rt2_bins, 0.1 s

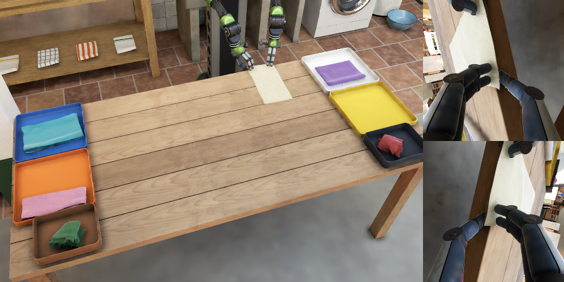R 489 -62 8, 67 42 -61, 52 32 79, 6, tips 0 -13 147, 12 10 147, -12 10 147. L 487 64 5, 68 -39 -62, -54 30 -79, 6, tips 0 12 146, 12 -11 147, -12 -11 147. Base. Camera 2161 -784 1393, -64 19 -74, 29 96 0

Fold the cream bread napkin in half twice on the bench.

0 128 128 128 128 128 128 250 128 130 127 128 128 128 128 128 128 128 128 128 128 128 128 255 128 128 128 128 128 128 128 128 128 128 128 128
